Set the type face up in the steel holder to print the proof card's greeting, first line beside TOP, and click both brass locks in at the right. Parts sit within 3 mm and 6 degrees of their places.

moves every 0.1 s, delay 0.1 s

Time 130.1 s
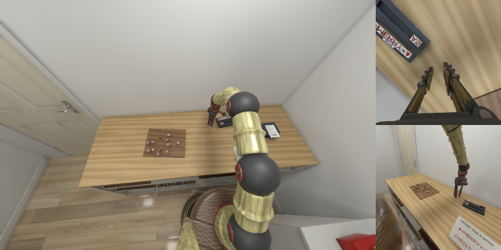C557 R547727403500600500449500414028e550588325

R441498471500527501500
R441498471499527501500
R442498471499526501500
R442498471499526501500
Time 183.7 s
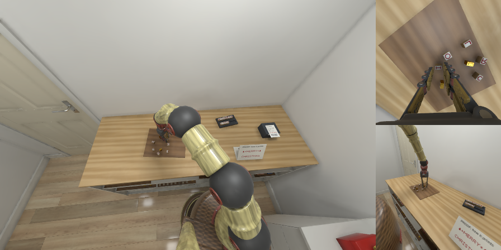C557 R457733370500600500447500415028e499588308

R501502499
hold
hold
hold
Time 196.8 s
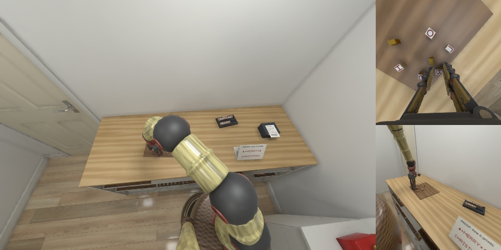C557 R444734341500600500562500421028e490582295

hold
hold
hold
hold
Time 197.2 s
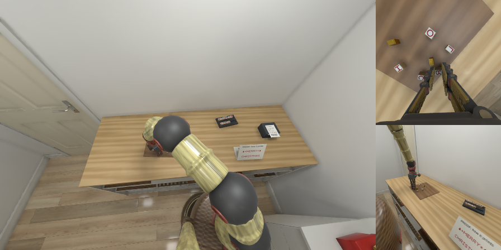C557 R444735341500600500562500421019e490582295

hold
R501498498500500500493
hold
R501498499501500500504
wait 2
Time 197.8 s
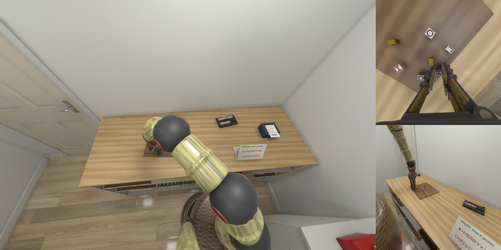C557 R445735341500600500562500421019e490582294

R500497499
R500494499
R501486499
R503480499
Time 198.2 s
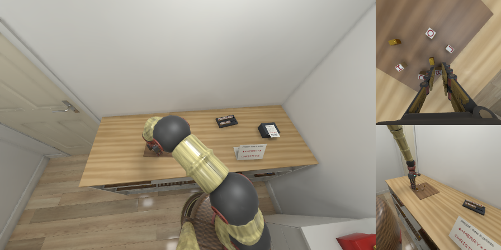C557 R444733341500600500562500421019e490581294

R509478502
R518479506499501500500
R531485514499502500500
R544491520500503500500
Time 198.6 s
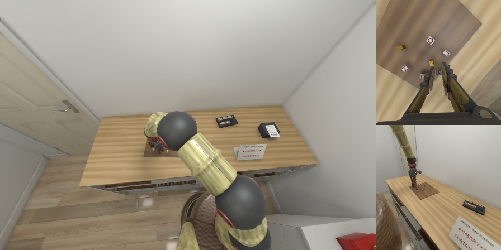C557 R450725343499600500561500421019e495575293

R554496524500504499500
R558497526500504499500
R559498527500504499500
R560499527501504499500
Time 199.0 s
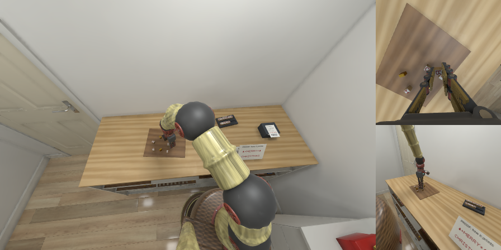C557 R472724354499600499557500418019e507572298

R560498527501505499500
R560498527501505499500
R560498528501504499500
R560499528500504499500
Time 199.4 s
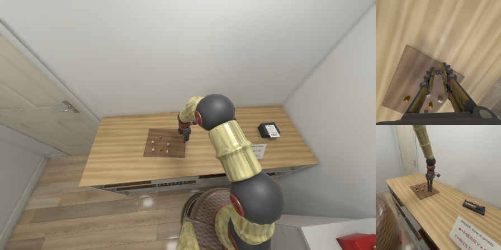C557 R498724366499600500551500414019e520571305

R560498528500504499500
R560498528501504499500
R560498527501504499500
R560499527501505499500
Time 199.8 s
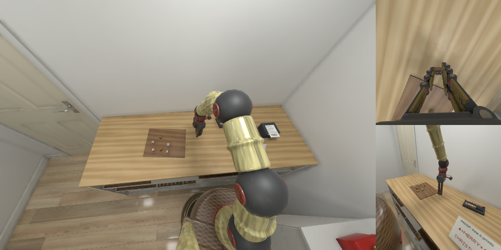C557 R523724378499600499545500411019e534573311

R560499528501505499500
R560498528501504499500
R560498528500504499500
R560499528500504499500
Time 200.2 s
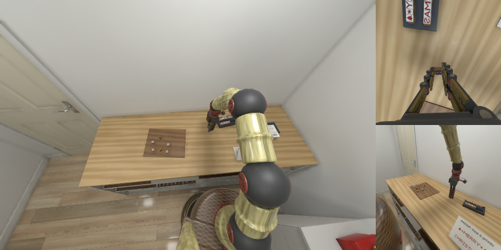C557 R549724390499600500540500408019e548578317

R560499528501504499500
R560498528501504499500
R560498527501504499500
R559499527501505499500
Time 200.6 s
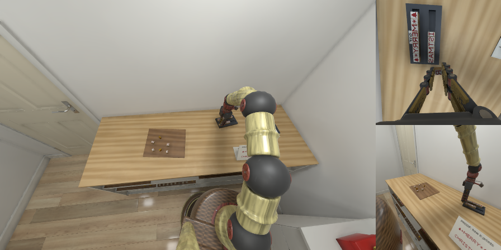C557 R574724403499600499534499406019e562585322

R555501525501504499500
R548503522501503499500
R535506516501503499500
R522508510
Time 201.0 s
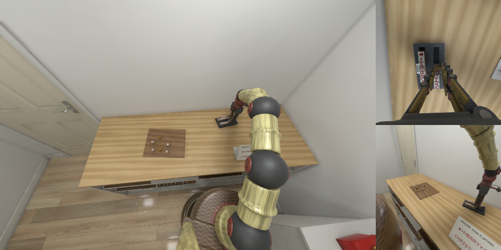C557 R596726413499600499528499404019e574596327

R511508504
R503507500
R500504499
R499502499
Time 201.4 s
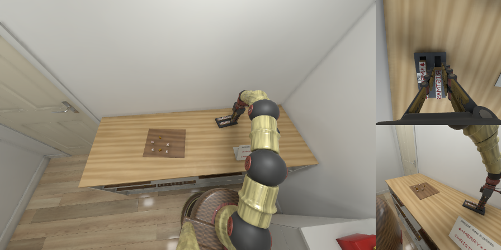C557 R601730415500600500527500404019e577602329

hold
hold
hold
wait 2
R500500498502500501500
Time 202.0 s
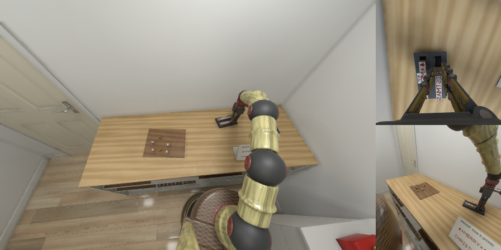C557 R601730415500600500527500404019e577603329

R500503497504500502500
R500504497505500502500
R501504497505500502500
R501503497504499501500
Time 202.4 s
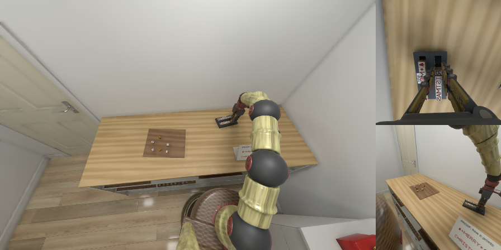C557 R600732415498600504527505404019e578602328

R501503497502498501500
R501501498501497500500
R500500498
R497500497
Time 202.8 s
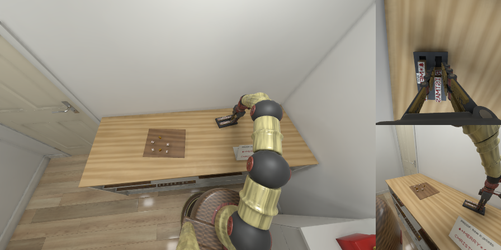C557 R600733415497600509529509405019e579601327

R495500496
R493499496499500500500
R493499496497500500500
R494501498494501499500
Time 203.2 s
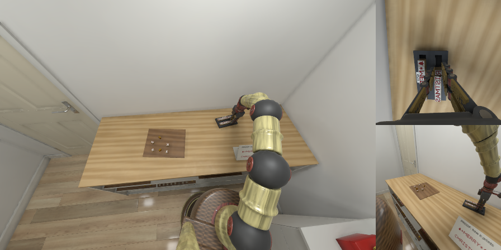C557 R599734414498600509530509405019e577600327

R497502499493503498500
R499501499495502498500
hold
hold
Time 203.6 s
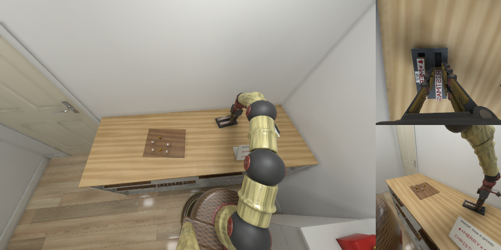C557 R597734414500600500528500404019e576604330

R501498498
hold
hold
hold
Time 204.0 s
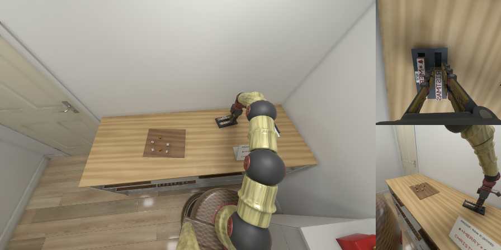C557 R597734414500600500528500404019e576604330

R500498498500500500514
R500498498500500500509
hold
hold
hold
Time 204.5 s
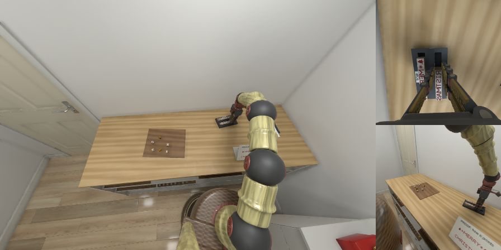C557 R597734414500600500528500404022e576604330

hold
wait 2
R500498499
R500493499
R499487499
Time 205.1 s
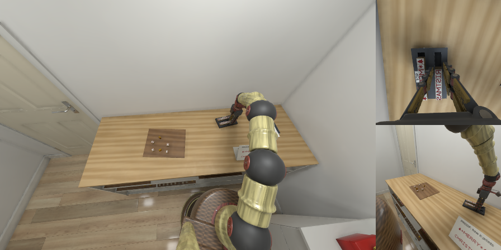C557 R597734414500600500528500404028e576604330

R494483497500499500500
R486484493500498500500
R472487490500496500500
R458492486500494500500
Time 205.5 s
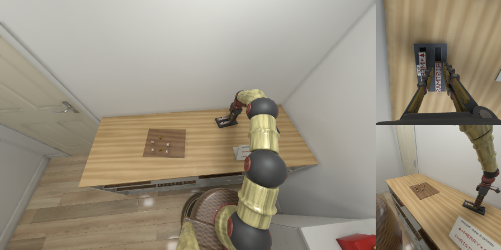C557 R593728413500600500530500404028e573599328

R447496483500492500500
R442497482500491500500
R440498480499490501500
R440499480499490501500
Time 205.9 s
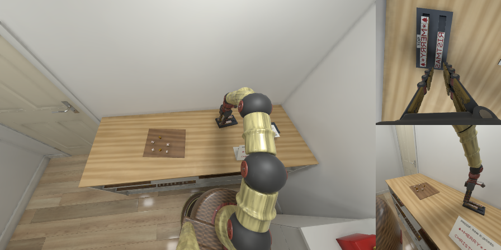C557 R570727406501600501541500409028e562590326

R441498481500490501500
R441498480500491501500
R441497480500491501500
R440498480499490501500
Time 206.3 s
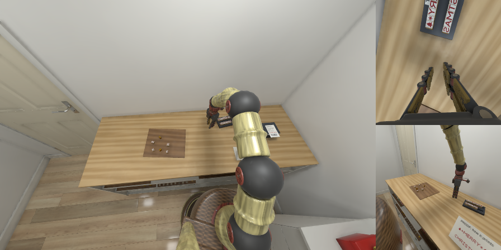C557 R544727398500600501554500416028e549585322

R440498481499490501500
R440498481500491501500
R440498481500491501500
R440498480500491501500
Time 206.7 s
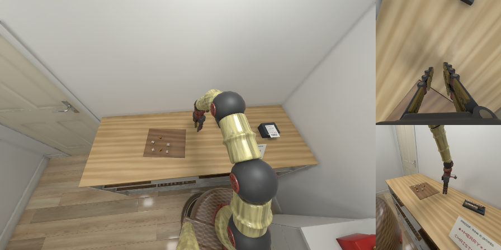C557 R518727391500600500565500424028e535582319

R441498481500490501500
R441498481500490501500
R440498481500491501500
R440498481500491501500
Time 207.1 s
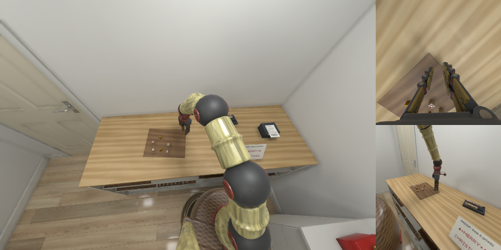C557 R492727383500600500576500434028e520581315

R440498481499490500500
R441498480499490500500
R440498481500491501500
R441498481500491502500
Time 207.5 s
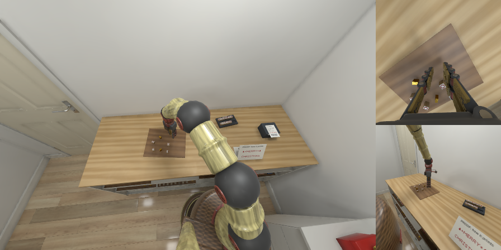C557 R466727375501600500584499446028e506584310

R442499481500491501500
R443499482500491501500
R450500485500492501500
R462500487500494501500
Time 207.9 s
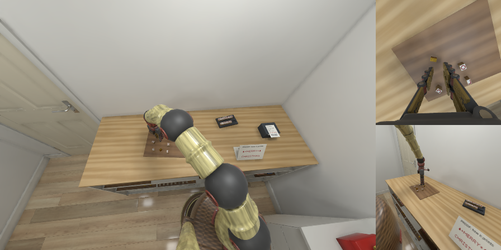C557 R441727368501600500591499458028e493588306

R476499491500496501500
R489498495
R497498498500499501500
hold
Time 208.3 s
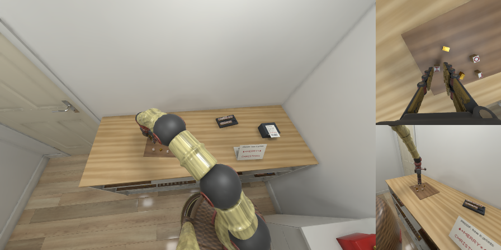C557 R432728365501600500593499462028e487592304

hold
hold
R498501500500499501500
R497504502501498501500
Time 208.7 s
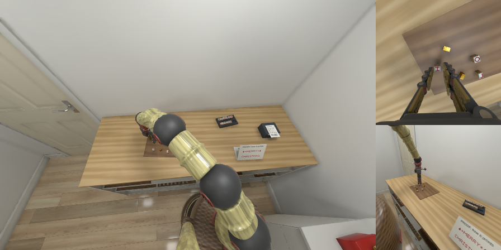C557 R431728365500600500593500463028e487592304

R498507502
R500509500
R501510498
R501508498500500500485
